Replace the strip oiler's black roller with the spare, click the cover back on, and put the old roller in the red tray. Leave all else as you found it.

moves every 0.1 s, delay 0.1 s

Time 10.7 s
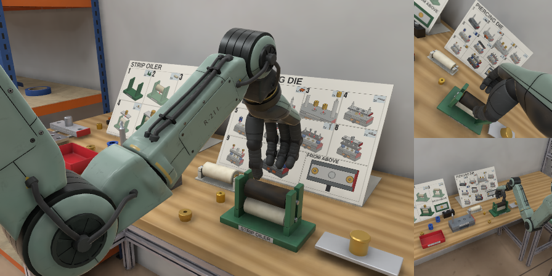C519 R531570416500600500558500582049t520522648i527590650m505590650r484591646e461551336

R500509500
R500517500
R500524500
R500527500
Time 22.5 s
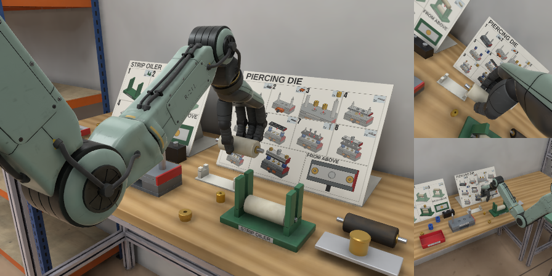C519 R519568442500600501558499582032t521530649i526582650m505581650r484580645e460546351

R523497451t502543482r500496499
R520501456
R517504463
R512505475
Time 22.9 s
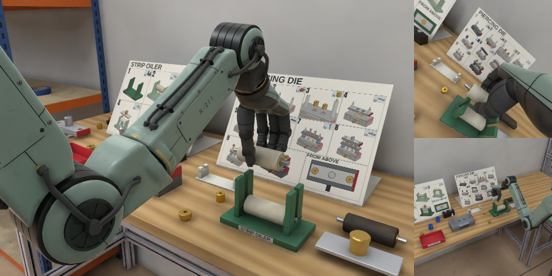C519 R528567422500600501557499582032t521531649i526583650m505581650r484580645e461550340

R506505485
R503504492
R502502496
hold
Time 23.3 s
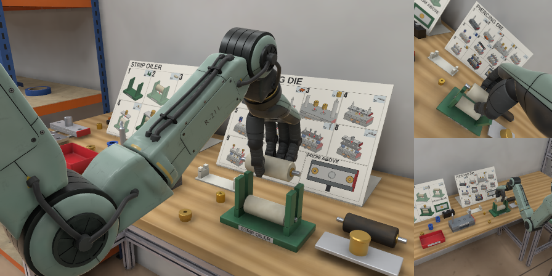C519 R531569416500600500557500582032t521531649i526583650m505581650r484580645e461551336

hold
R500500500
hold
R500501500
R499506500500498501500
R498512500501496501500
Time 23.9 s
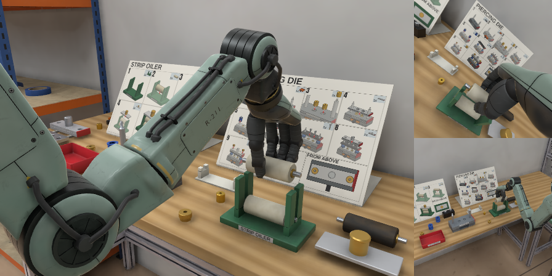C519 R531570416500600500557500582032t521531649i526583650m505581650r484580645e461551336

R499513500
R500511500
R500509500500500500500t501543482
R500509500
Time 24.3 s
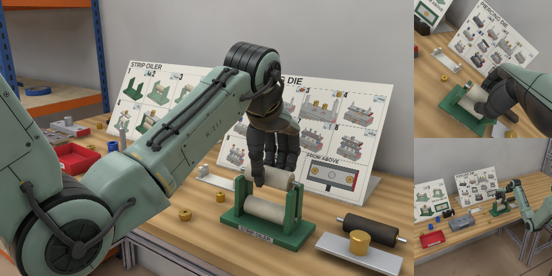C519 R531575416499600501554500584032t521531649i526583650m505581650r484580645e460552334

R500512500
R500515500
R500515500
R500513500
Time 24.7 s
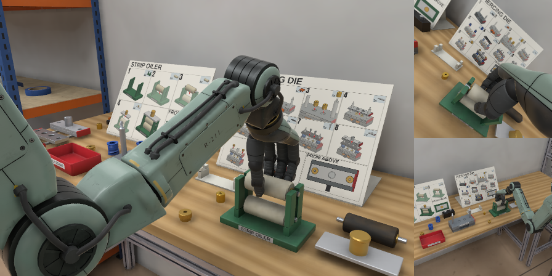C519 R531581416499600501554500584032t520531649i526583650m505581650r484580645e459552333

R500507500
hold
R500500500
hold
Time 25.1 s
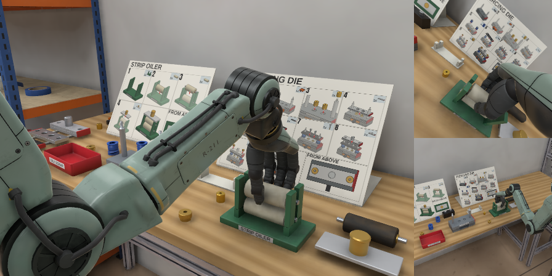C519 R531584416499600501554500584032t520531649i526583650m505582650r484580645e458553332

Rt500533488i501480494m500489496r500497500
Rt499512498i500493499m500496499r500499500
R500499500t500499500i499500500m500501500r500501500
Ri499501500
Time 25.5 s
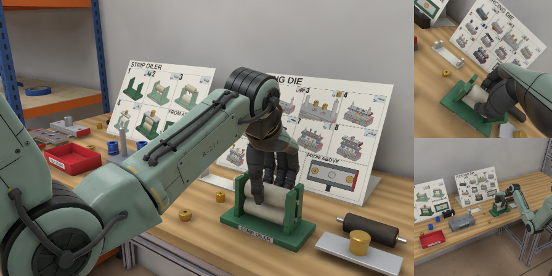C519 R531584416499600501554500584034t520529649i527583650m505582650r483581645e458553332

Ri500501500m500501500r500501500
Rt500500499i500501500m500501500r500501500
R499498500t500498500i500503500m500503500r500503500
R500493500t500493500i500507500m500507500r500507500
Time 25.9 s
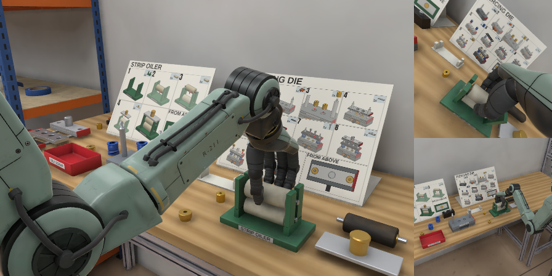C519 R531584416499600501554500584038t520527649i526585650m505584650r483582645e458553332

R500485500t499492500i501508500m500507500r500508500
R500473500t499495500i501505500m500504500
R502463498t500499500i501500500
R509457493500501500500t500501500i500498500
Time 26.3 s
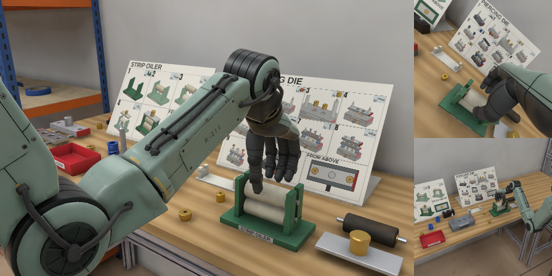C519 R531575416500600501554499584052t520520649i527593650m505591650r483590645e459552334

R519459486
R530476476499502501500
R539496469499502501500i500499500
R541512468499502500500
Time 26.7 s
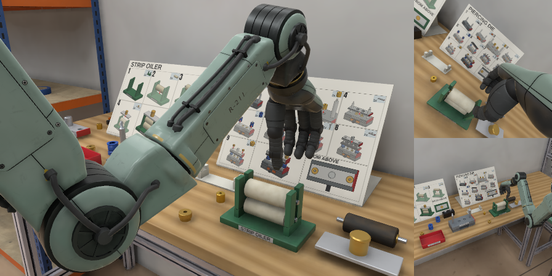C519 R541562408499600501556500583050t520521649i527591650m505591650r483591645e468549336

R539520469
R537526470500502499500
R535528472500502499500
R530528476500502499500
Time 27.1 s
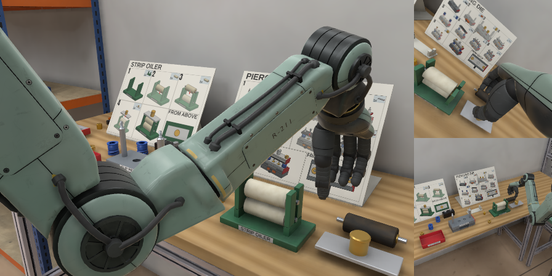C519 R558571394499600500558500581050t520521649i527590650m505591650r483591645e474548331

R524525481500502499500
R515519487
R508513493
R503508497
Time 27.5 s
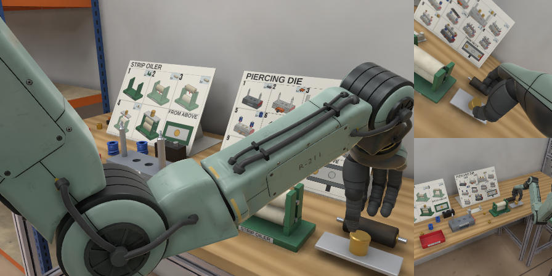C519 R568581387499600501560500580050t520521649i527590650m505591650r483591645e477547328

R502504499
hold
hold
hold
hold
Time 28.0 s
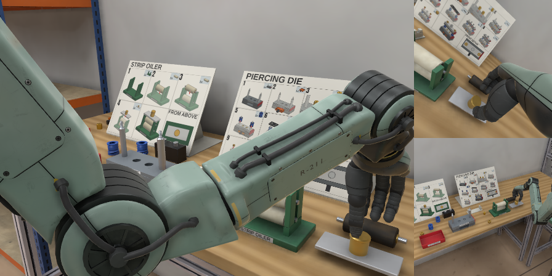C519 R568582386500600500560500580050t520521649i527590650m505591650r483591645e477547328

R500507499t500501500i500499500m500499500r500498500
R500515499t500505499i500496499m500498499
R500521499t500501500i500498500m500498500
R500522500t500503500i500498500m500498500
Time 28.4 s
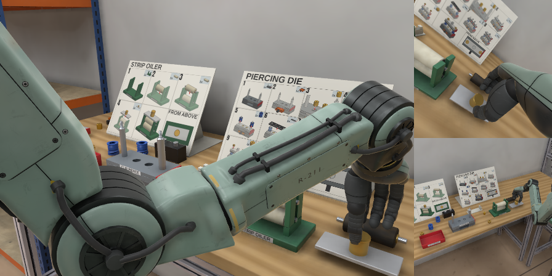C519 R568587386500600500560500580045t520524648i527588650m505589650r483589645e476547327

R500519500t500499500i500501500m500499500
R500513500
R500506500t500499500
hold
